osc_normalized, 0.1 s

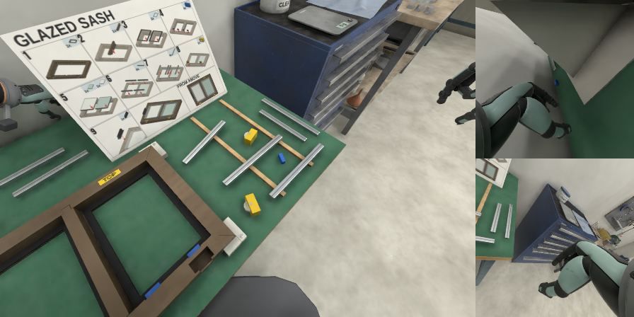R 442 -399 199, 1 0 -100, 100 0 1, 25, tips 12 13 105, 13 65 105, 6 37 62. L 618 480 53, 27 16 -95, -80 58 -13, 24, tips 13 -14 105, 13 -64 105, 5 -37 62. Base. Camera 183 -2 431, 56 -2 -83, -3 -100 1

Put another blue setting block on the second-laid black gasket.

[0.000, 0.000, 0.000, 0.000, 0.000, 0.000, 0.37, 0.000, 0.000, 0.000, 0.000, 0.000, 0.000, 0.000, 0.000, 0.000, 0.062, -0.041, -0.019, 0.024, -0.045, -0.071, 0.38, 0.000, 0.000, 0.000, 0.000, 0.000, 0.000, 0.000, 0.000, 0.000, 0.000, 0.000, 0.000]
